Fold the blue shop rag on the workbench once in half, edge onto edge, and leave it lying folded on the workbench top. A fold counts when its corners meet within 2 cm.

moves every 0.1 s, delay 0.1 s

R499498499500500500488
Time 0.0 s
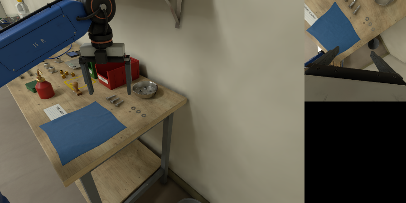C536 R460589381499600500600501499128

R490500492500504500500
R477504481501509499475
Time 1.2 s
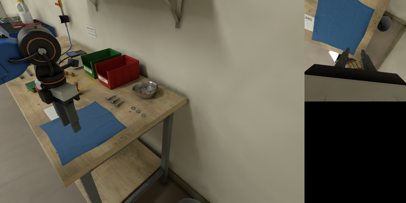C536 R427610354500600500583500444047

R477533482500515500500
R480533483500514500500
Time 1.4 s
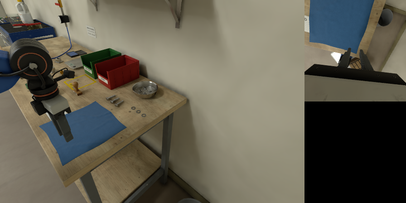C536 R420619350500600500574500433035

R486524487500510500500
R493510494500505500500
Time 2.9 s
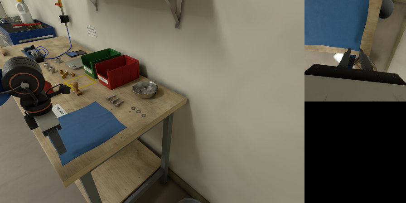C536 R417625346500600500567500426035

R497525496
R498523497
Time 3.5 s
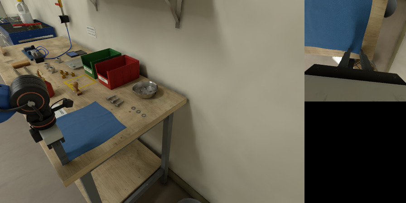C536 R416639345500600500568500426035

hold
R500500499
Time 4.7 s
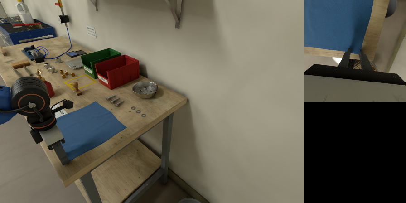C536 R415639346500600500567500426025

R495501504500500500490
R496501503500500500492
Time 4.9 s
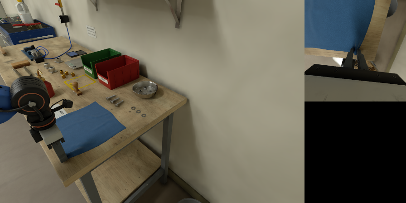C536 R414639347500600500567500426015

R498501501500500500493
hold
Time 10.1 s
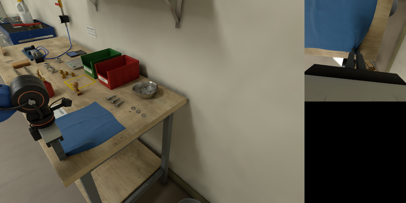C536 R413638348500600500567500426008

R483480516
R480484521
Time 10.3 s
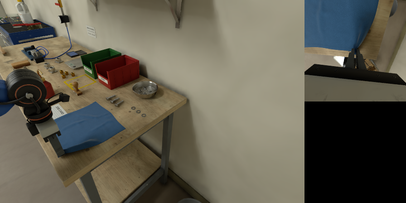C536 R411634350500600499567499426008

R479488522
R485493514
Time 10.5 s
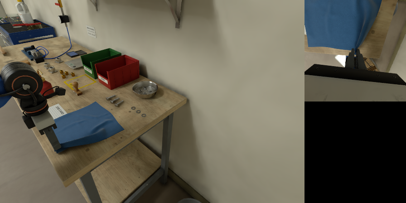C536 R406630356501600499567499426008

hold
hold
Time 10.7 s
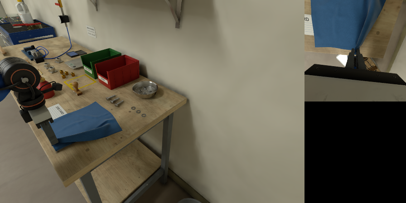C536 R404629358501600499567499426008

R499499499501500501500
hold
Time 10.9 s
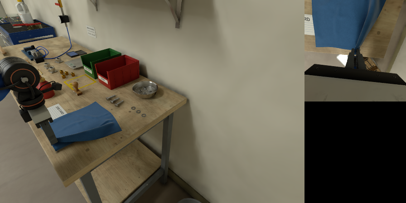C536 R403629358500600499567499426008

hold
R487498510500499500500
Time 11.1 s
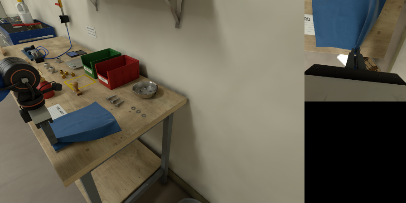C536 R403630358500600500567500426008

R475498521
R468499526501498500500
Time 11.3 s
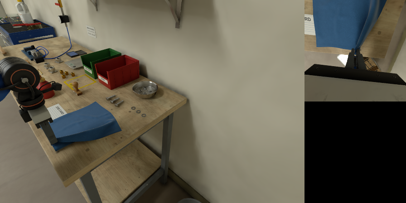C536 R400629361500600500568500427008

R468499526
R468499527
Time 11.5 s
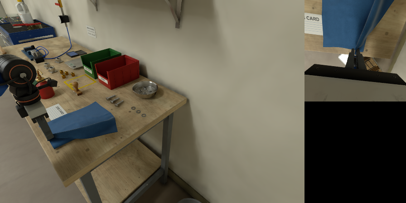C536 R394630367501600500569499427008

R468500529
R471504527
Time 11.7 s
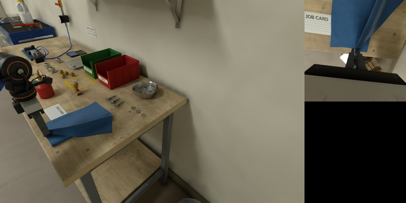C536 R387630373501600500569499428008

R474509523
R479513519
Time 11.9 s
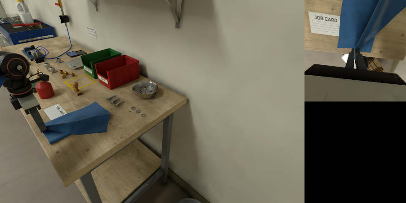C536 R383631377501600500569499428008

R484513516500499501524
R491508508
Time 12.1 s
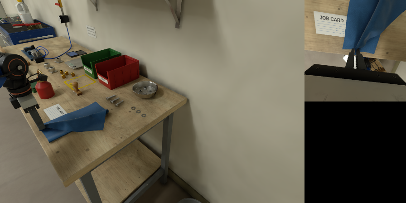C536 R378634382501600500569499428008

R496502502
hold
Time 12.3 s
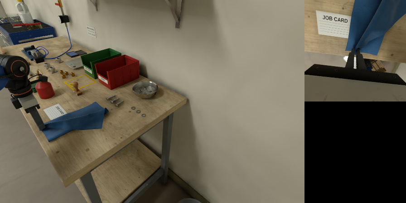C536 R376636384500600499570499428008

R499498500
hold
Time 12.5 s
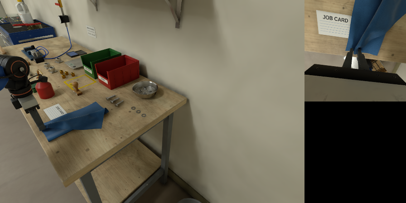C536 R376636384500600499570500428032

hold
hold
R500482500
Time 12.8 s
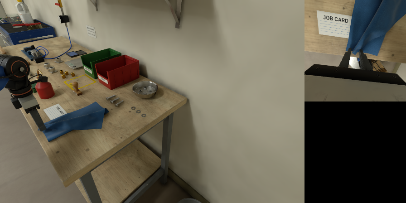C536 R376636384500600500570500428032

R504468501
R520467502500502500500
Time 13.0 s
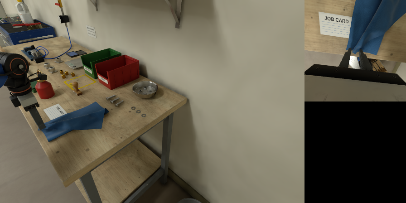C536 R377630384500600500570500428032

R537477502500503500500
R548485501500503500500
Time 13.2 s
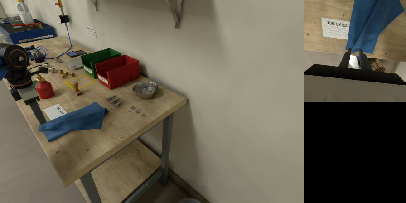C536 R384625385499600500568500427032

R552490500500503499500
R555494500500503499500
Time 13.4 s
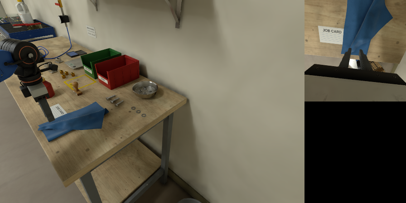C536 R395623385499600500567501425032

R556497501500503499500
R555500501499504498500
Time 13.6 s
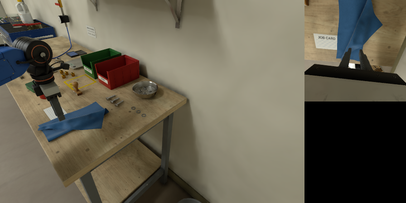C536 R406622386498600501565502424032

R553501501499504498500
R552502502500503498500
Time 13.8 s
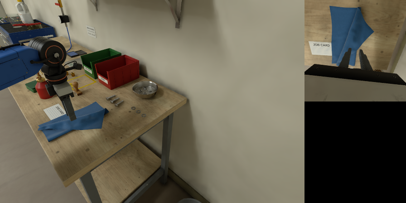C536 R415623386499600500563501423032

R551503502500503499500
R549505502500503499500
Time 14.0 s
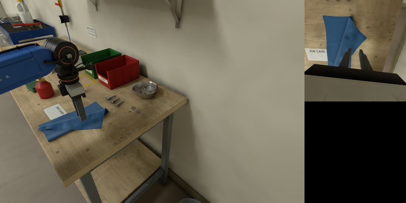C536 R428624387499600501561501421032

R544507502499503499500
R528504501
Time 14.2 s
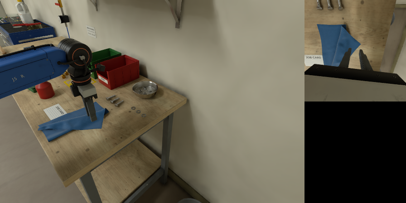C536 R438625387499600500560501420032

R511501500500501498500
hold
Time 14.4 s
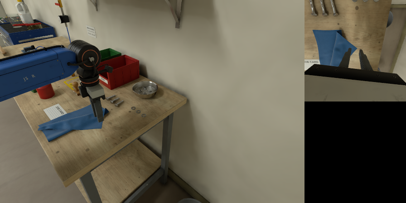C536 R441626388499600500559500419032

hold
R496504500500494500500
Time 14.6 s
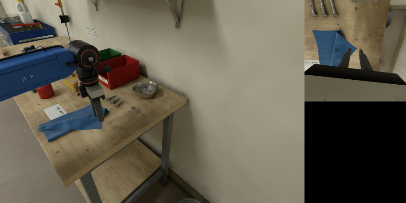C536 R441626388500600500559500419032

R493509501500488500500
R491514502500485500500
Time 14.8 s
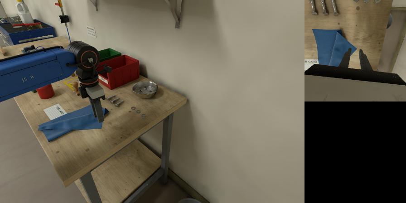C536 R439628388500600500565500424032

R492516502500485500500
R494518501500489500500
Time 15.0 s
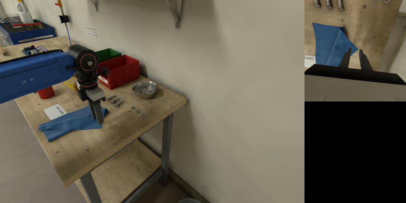C536 R438632389500600500573500432032

R496517500500494500500
R498515500
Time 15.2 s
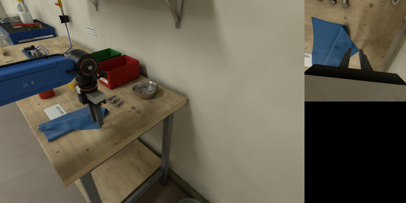C536 R437635389500600500576500435032

R499511499
R499505499
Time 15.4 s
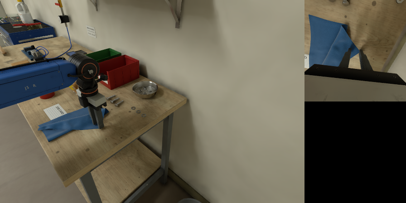C536 R437639389500600500577500436032

hold
hold
R498501500500500500490
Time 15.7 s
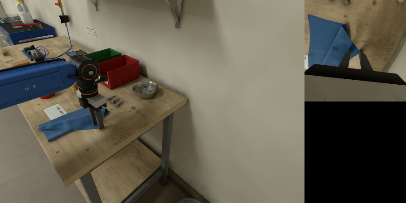C536 R437639389500600500577500436032

R498500500500500500490
R496500501500500500490
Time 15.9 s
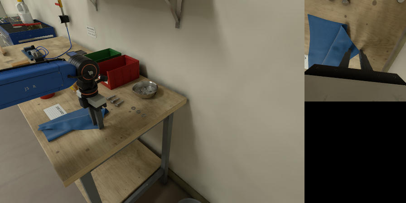C536 R437639389500600500577500436032

R495500503
R494500503500500500490
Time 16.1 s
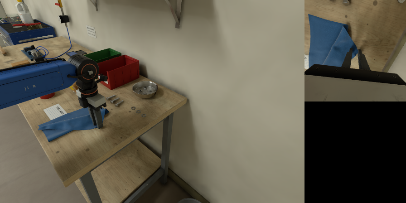C536 R436639389500600500577500436022

R494500503501500500490
R495500502501500500490
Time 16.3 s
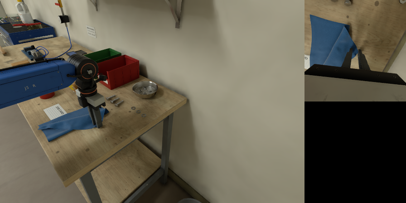C536 R435639390500600500577500436022

hold
hold
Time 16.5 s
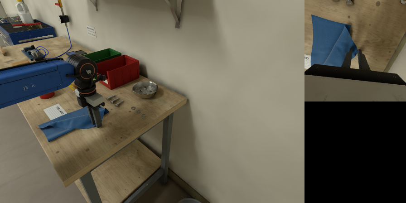C536 R435639391500600500577500436012

R499500499500500500494
R499500499500500500494
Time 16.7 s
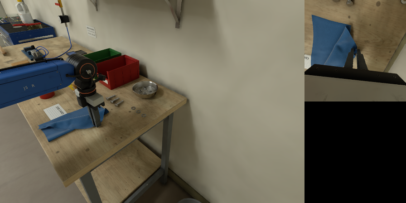C536 R435639391500600500577500436004

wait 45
R499499499
R498492501500502500500
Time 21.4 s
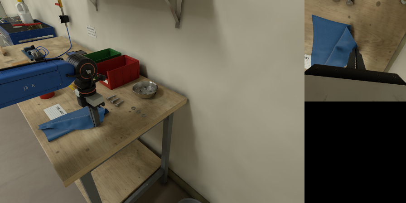C536 R435639391500600500577500436004

R496484504500505500495
R494477507500507500500
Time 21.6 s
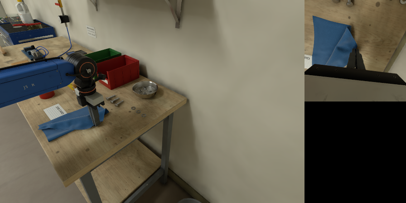C536 R434637391500600500576500435003

R493476509500509500500
R492476512500510500500
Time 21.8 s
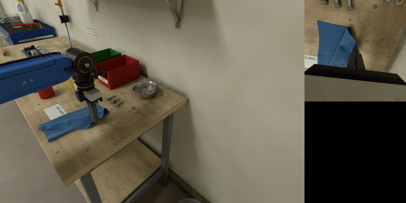C536 R433631394500600500571500429003

R492478513500511500500
R494485509
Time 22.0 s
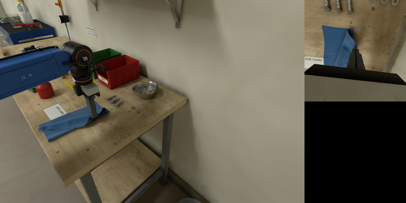C536 R431627397501600500565499424002

R497493503501503501500
hold
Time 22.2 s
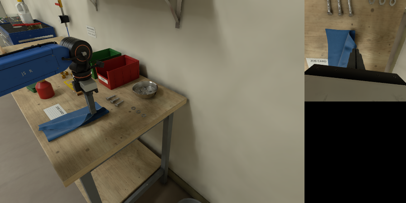C536 R431626398500600500563500423002

hold
hold
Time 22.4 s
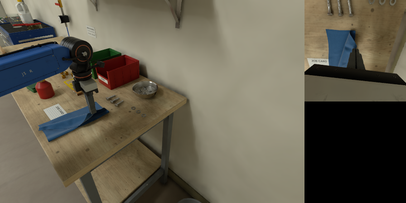C536 R431626398500600500563500422002

hold
R496493504500507500500
R492488509500514500500
R491486513500517500500
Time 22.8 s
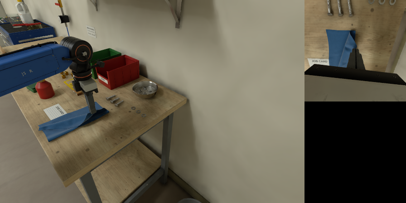C536 R431625398500600500560500420002

R490489515500517500500
R490495519500517500500
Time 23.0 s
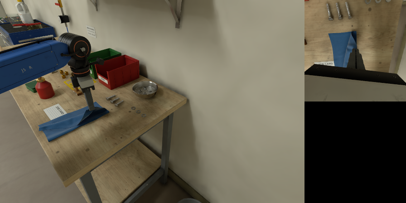C536 R429622401500600500550500413002

R490500523501517500500
R490506528501517500500
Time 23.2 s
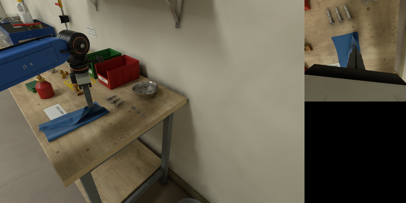C536 R427622406500600499536499407002

R490510531501516500500
R490514531500515501500
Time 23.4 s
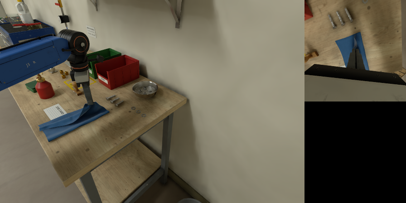C536 R425623411501600500527500404002

R491515528501514501500
R492517524501512500500
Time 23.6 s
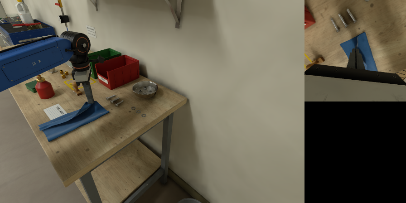C536 R423626418500600499516499401002

R493517520501510500500
R495516516501507500500
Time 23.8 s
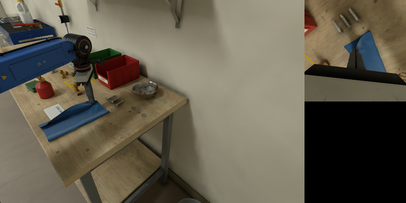C536 R421631424500600499505499400002

R496514512501506500530
R497507506
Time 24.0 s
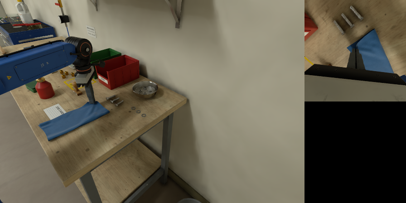C536 R421635427500600500500500400002

R498501502
hold
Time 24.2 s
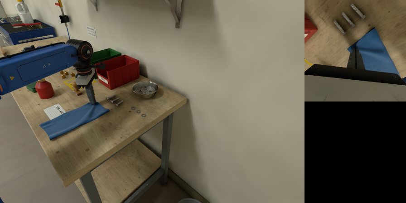C536 R420636429500600500498500400002

R499498499500500500500
hold
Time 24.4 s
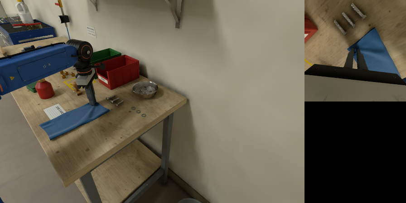C536 R420636429500600500498500400032

R499499500500499500500
R498501503500493500500
